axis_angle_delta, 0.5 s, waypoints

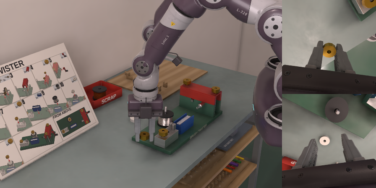R 492 -94 111, 1 0 -100, -26 97 0, 56. L 448 171 108, 0 1 -100, -96 -28 0, 28. Base. Camera 194 1313 790, 21 -88 -43, -97 -23 2

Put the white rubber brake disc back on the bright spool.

right position: 4.7 -1.1 -4.0; rotation: -0.39 0.91 0.13 0.7
left position: 0.0 0.0 0.0; gripper: 1.9
base: 0.0 0.0 0.0
